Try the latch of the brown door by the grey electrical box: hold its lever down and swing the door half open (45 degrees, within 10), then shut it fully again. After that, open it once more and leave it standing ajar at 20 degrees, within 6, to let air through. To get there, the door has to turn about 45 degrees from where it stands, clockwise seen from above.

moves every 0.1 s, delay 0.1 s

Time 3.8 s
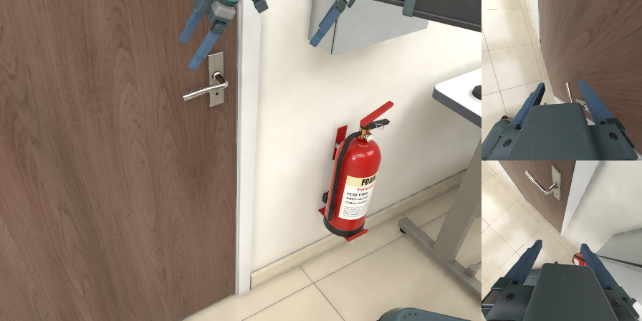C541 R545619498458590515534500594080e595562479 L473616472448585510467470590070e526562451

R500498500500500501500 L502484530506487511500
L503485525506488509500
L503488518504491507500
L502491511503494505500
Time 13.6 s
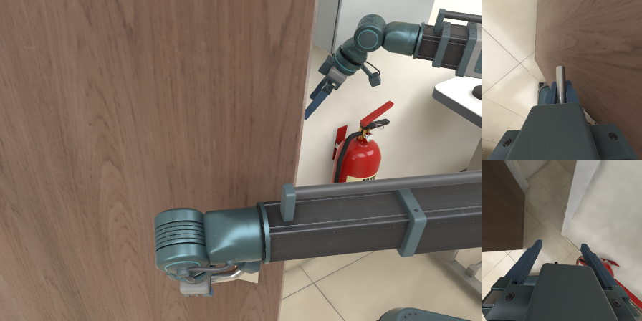C541 R545667497457589515534500594080e595611479 L488669366508592538498462593016e508611347

L507500523499495500500
L509499533499493500500
L511499544499491500500
L512500551499491500500
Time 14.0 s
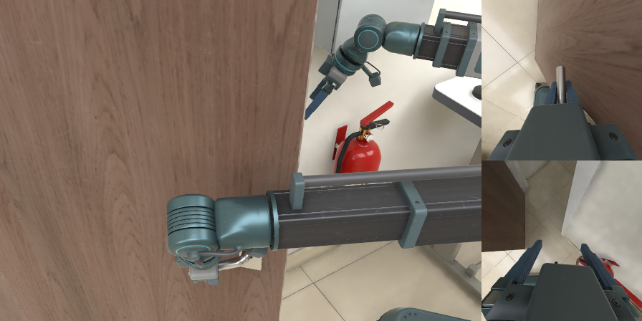C541 R545667497457589515534500594080e595611479 L490670374506592538492463592016e512611353

L511500555499490500500
L509500557499490499500
L507500556499490499500
R500499500 L505499557500490499500
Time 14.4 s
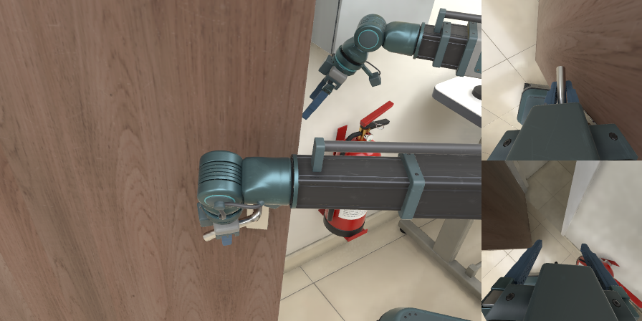C541 R545667497457589515534500594080e595611479 L495670396500593538479463591016e520611372

L502499557500490499500
L500499557499490499500
L498500556499490499500
L496500556499490499500
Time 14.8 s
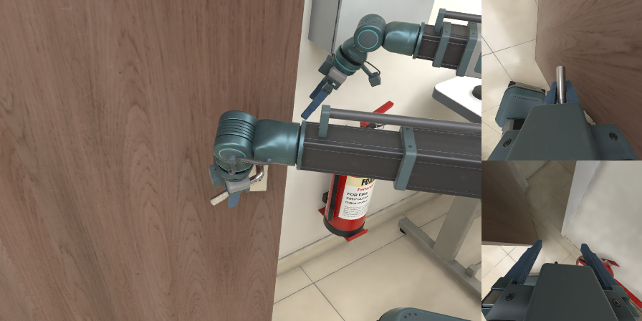C541 R545667497457589515534500594080e595611479 L496669420495592538467463587016e524611393

L494500556499490499500
L492500556500490499500
L490499556500491499500
L488499554500491499500
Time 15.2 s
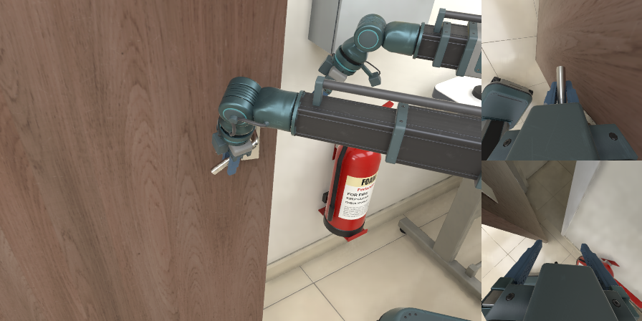C541 R545667497457589515534500594080e595611479 L494670444489593536454463581016e525611414

L487500552500491499500
L486500549499491499500
L486500545499491499500
L485499541500492499500
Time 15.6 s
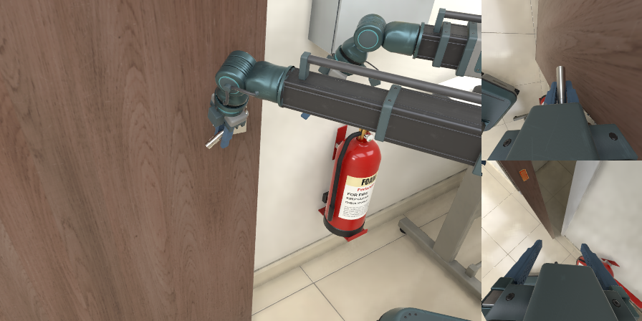C541 R545667497457589515534500594080e595611479 L489670467485593535444463574016e521611435

L486499536500493499500
L486499532500494500500
L488499527500495499500
L489499523500495499500
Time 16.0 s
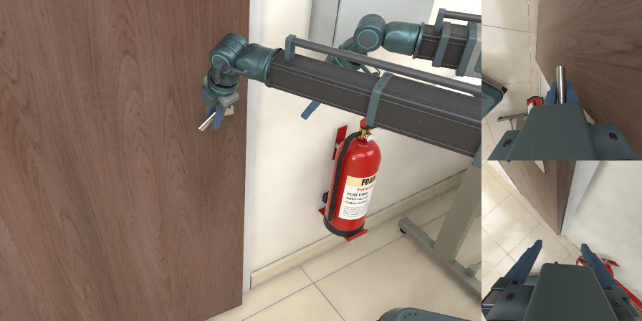C541 R545667497457589515534500594080e595611479 L483670484481592533437463568016e517611451

L491499518500496499500
L493499514500497499500
L495499509500497499500
L496499506
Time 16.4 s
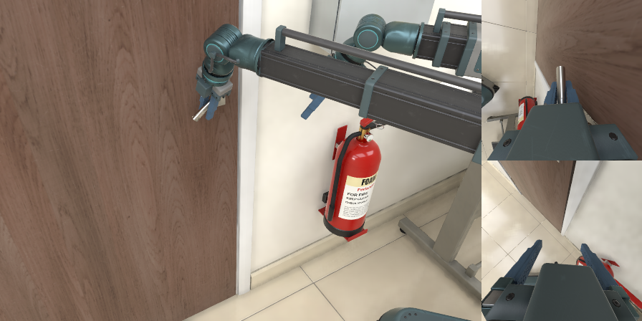C541 R545668497457589515534500594080e595611479 L479670493479592532433463564016e513611460

L496498503500498502500
L494497504499497505500
L491495502498495511500
L489491501496495516500
